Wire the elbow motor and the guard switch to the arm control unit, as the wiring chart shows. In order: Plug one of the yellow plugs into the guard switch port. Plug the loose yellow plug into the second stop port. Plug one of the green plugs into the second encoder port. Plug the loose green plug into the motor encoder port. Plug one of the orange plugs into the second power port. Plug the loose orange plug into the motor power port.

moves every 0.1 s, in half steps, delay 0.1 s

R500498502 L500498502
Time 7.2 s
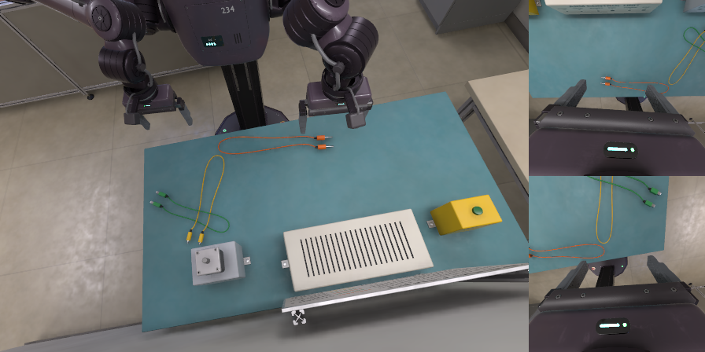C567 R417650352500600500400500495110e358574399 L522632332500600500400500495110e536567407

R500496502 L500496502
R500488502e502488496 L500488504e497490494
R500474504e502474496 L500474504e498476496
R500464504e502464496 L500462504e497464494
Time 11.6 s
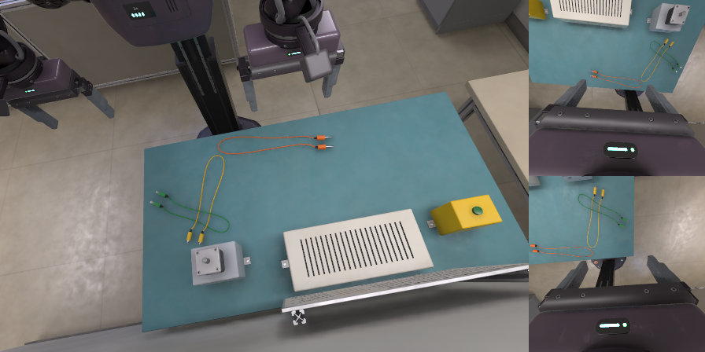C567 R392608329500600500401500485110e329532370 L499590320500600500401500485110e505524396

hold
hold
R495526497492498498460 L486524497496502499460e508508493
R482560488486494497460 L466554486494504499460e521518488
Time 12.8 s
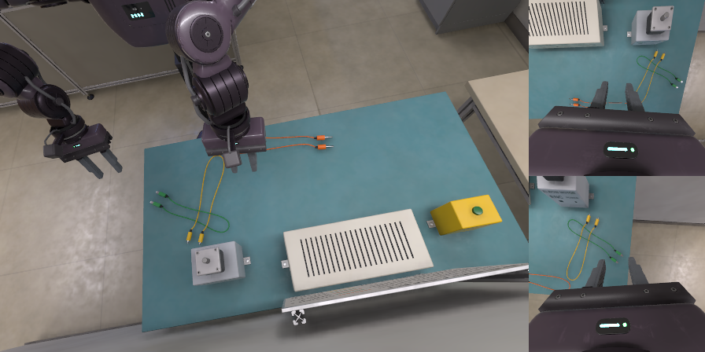C567 R380655318512592464405500469034e306565366 L472634307501598481400501497028e514544380

R469612475472488490500 L434606473485508501500
R468606477472490490500 L435604471485508501500
R473584482477492493500 L435606471485510501500e463580447
R480556487483494494500e493532513 L435608471485510501500e470602452
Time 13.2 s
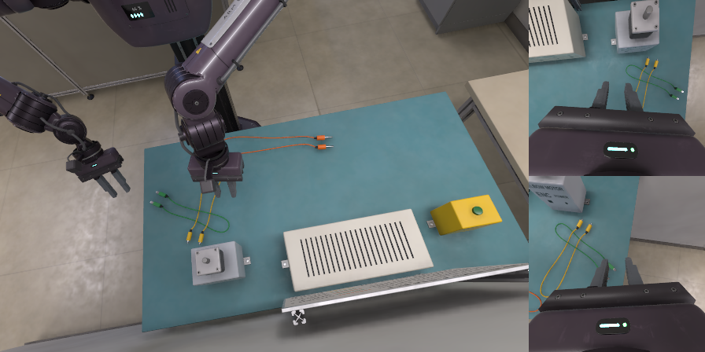C567 R373680312522582448408500462030e297583375 L457657300499596472400500504028e508558368

R493528492e494520507 L437608470485510503500
R500508500496498499500e500508500 L439606472485510503500
R502498502 L437604472484510500500
L433604471484510500500
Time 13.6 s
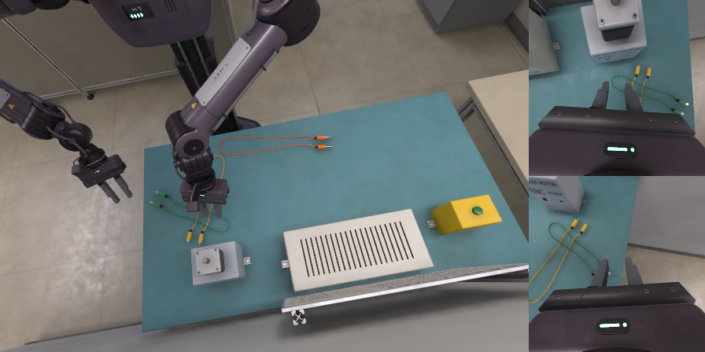C567 R371685311525579444409500460030e296587378 L442682293495592462401500511028e499577359

R500498502 L431604470485510503500e433602487
L433598471485510503500
L447576478487508501500
L463548484491506502500
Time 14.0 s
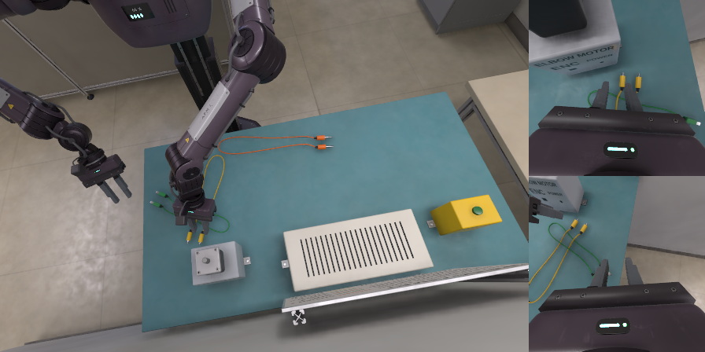C567 R371685311525579444409500460030e295587378 L428702287492589454401500517028e485597356

L483522492
hold
L502498502498500500500
hold
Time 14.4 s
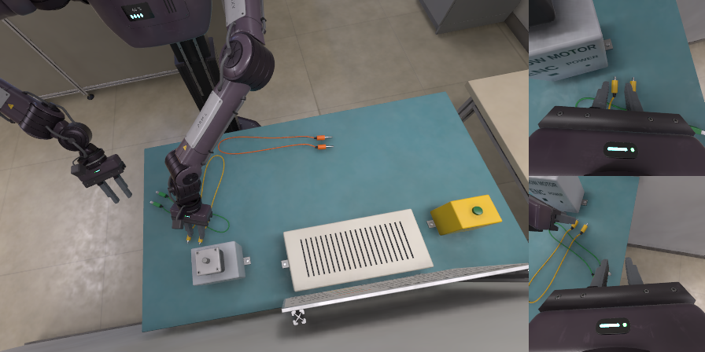C567 R371685311525579444409500459030e295587378 L423709285490587451402500519028e479603357

hold
hold
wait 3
R503496505 L505496505
hold
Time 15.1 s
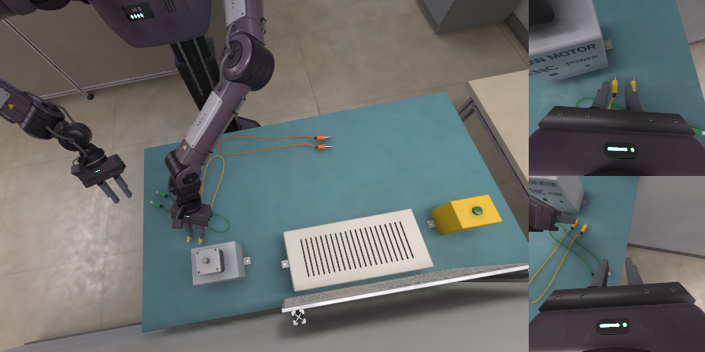C567 R371685311525579444409500459030e295587378 L423709285490586451402500519028e479603357

hold
hold
L504506501500498500500
L507516497500496500500
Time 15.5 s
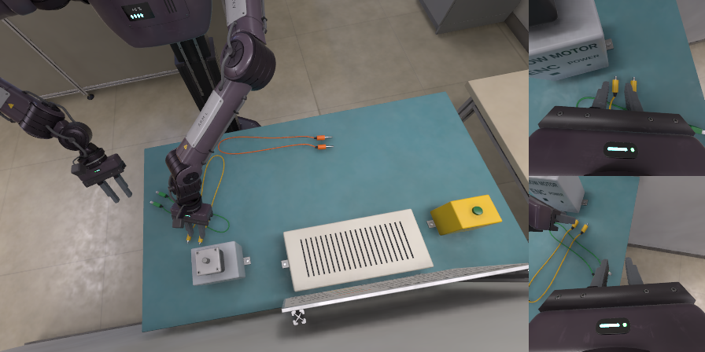C567 R371685311525579444409500459030e295587378 L424708285490586451402500519028e479603357

L505524497500496500500
L504528499500496500500
L503526503
L503520503500500500486
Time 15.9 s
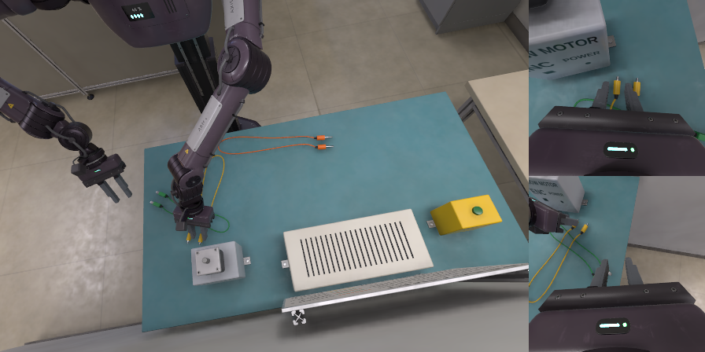C567 R371685311525579444409500459030e295587378 L424714284492587451401500516028e476607358

L502512502
L502506502
L502502502
hold
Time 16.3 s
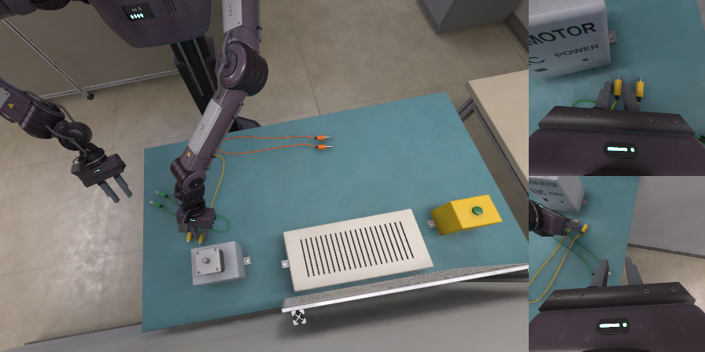C567 R371685311525579444409500459030e295587378 L424717284492587451401500516015e475610359

hold
L503498503500498500486
hold
hold
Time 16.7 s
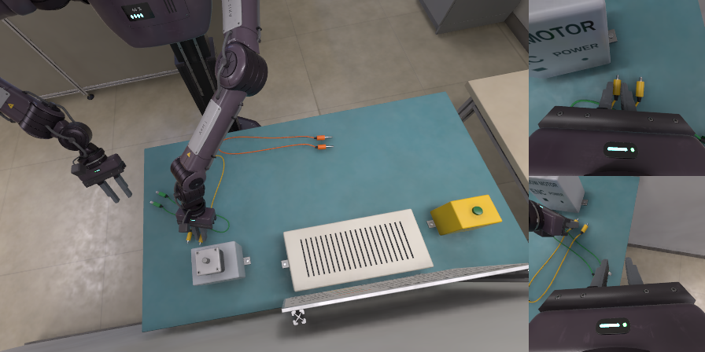C567 R371685311525579444409500459030e295587378 L424718284492587451401500516013e475610359

hold
L498478518
L497456534
L495436550
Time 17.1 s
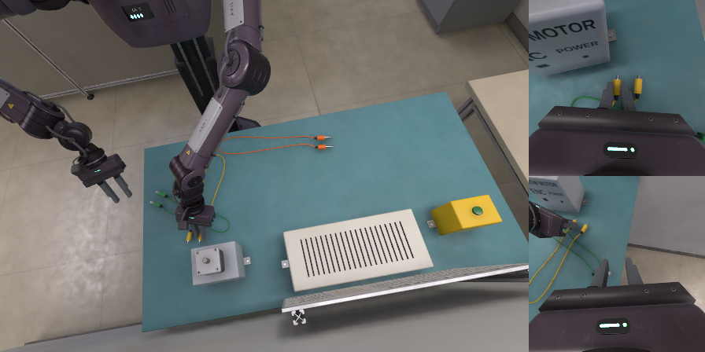C567 R371685311525579444409500459030e295587378 L424714286492587451401500516012e476609358

L493426560e546452494
L493434552e530456494
L496454536
L498476520
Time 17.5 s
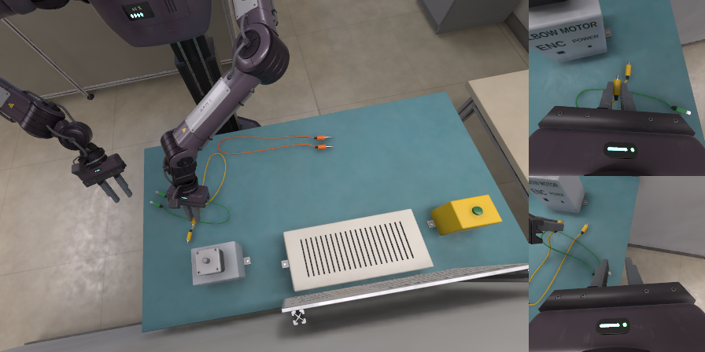C567 R371685311525579444409500459030e295587378 L423701296492587451401500516012e486599357

L501492506500500500500
hold
hold
hold
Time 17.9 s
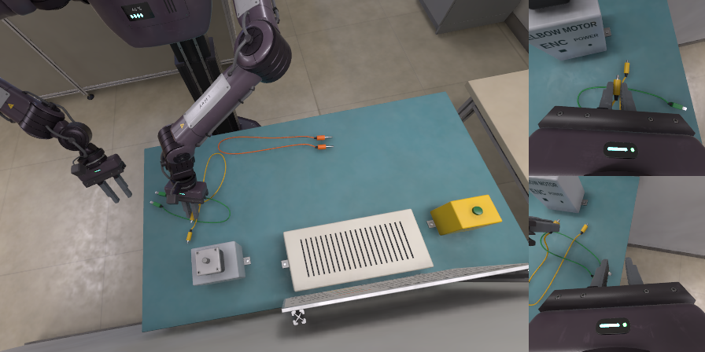C567 R371685311525579444409500459030e295587378 L422699298492587451401500516012e488597357

B500503500
B500512500
B500525500
B501537500
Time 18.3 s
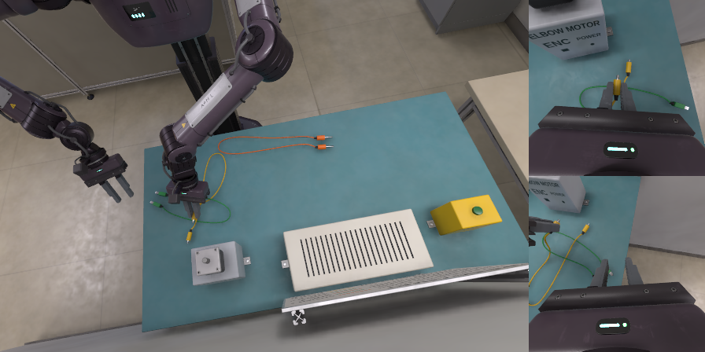C567 R373685311525579444409500460030e298587378 L425699299493587451401501516012e490597357

B501548500
B501556500
B501560500
B501561501
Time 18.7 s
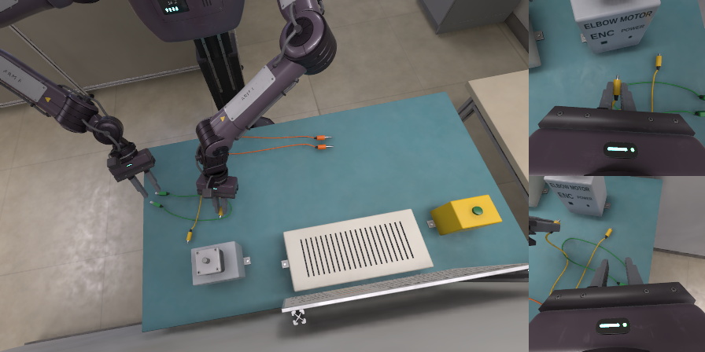C567 R397685315525579444409500459030e318587380 L448699302492587451401500516012e511597360

B501559501
B501555500
B500549500
B500540500
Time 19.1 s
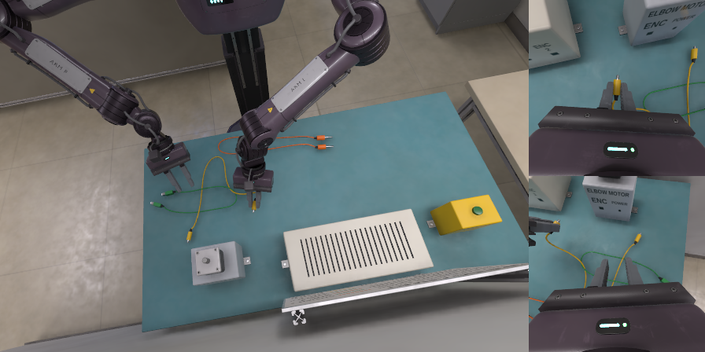C567 R423685318525579444409500459030e344587385 L474699306492587451401500516012e536597363

B500528500
B500515500
hold
hold
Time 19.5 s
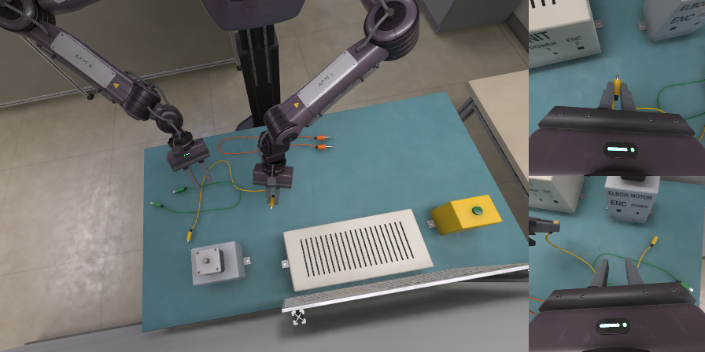C567 R434685320525579444409499459030e357587387 L485699308492587451401499516012e549597366

hold
hold
hold
hold
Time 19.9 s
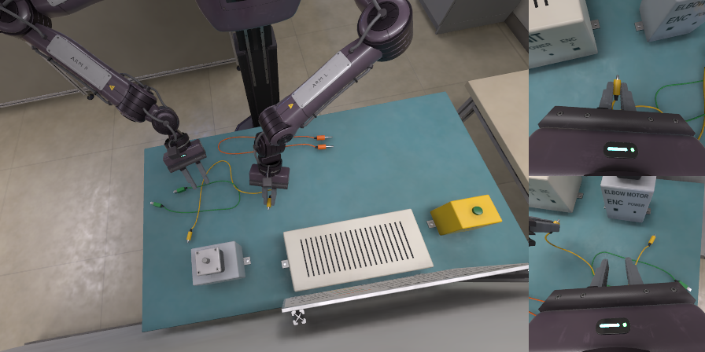C567 R432685320525579444409500459030e356587387 L483699307492587451401500516012e549597366

hold
hold
hold
R502498502 L532498505500498500500
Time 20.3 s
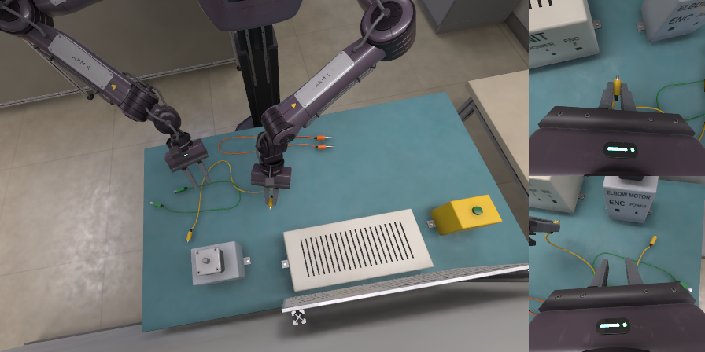C567 R433685320525579444409500459030e357587387 L484699307492587451401500516012e549597366

L568500509500496500500
L600500512500494500500e570484518
L618500514500494500500e582480526
L626502516500492500500e585478533
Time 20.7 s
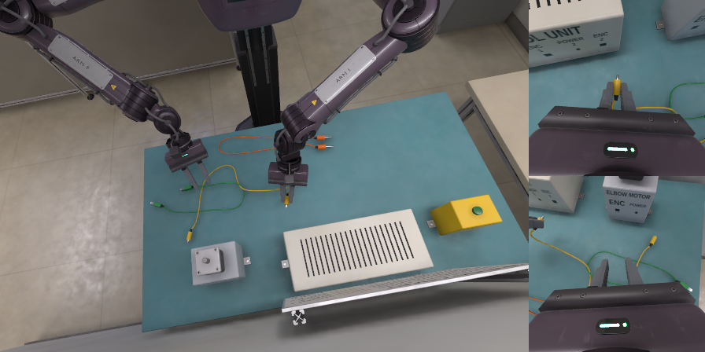C567 R433685320525579444409500459030e357587386 L500699309494587451401500512012e559595368

L625502517500492500500
L623500517500492500500e586498554
L624500515500492500500
L626502516500492500500
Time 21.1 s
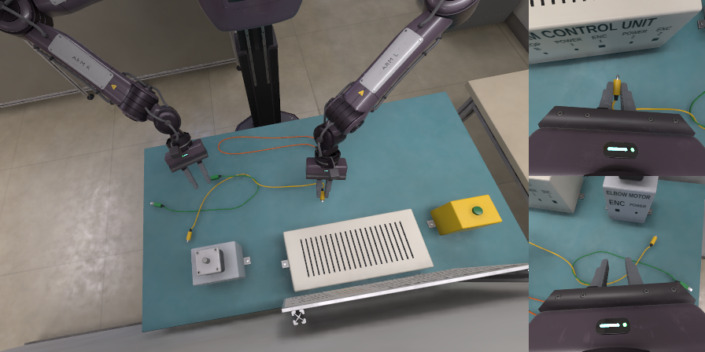C567 R433685320525579444409500459030e357587387 L524699312497587450400500507012e579592378

L626502516500492500500e567506568
L626502514500492500500e557504566
L626502516500492500500
L626500514500492500500e543504565
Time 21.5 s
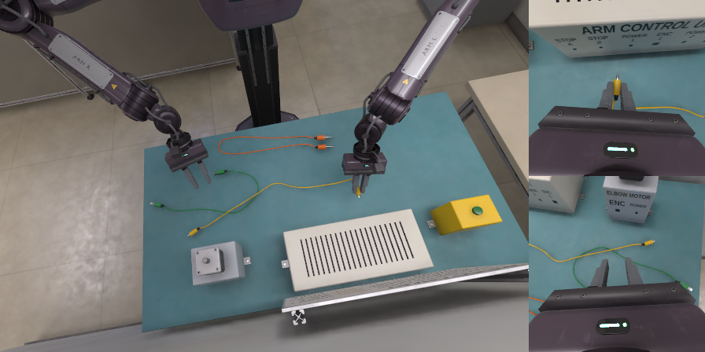C567 R433685320525579444409500459030e357587387 L552700315500587451400500501012e594592393

L624502515500492500500e534506559
L624502515500492500500e525500546
L624502515500492500500e518494537
L624502515500492500500e514496530
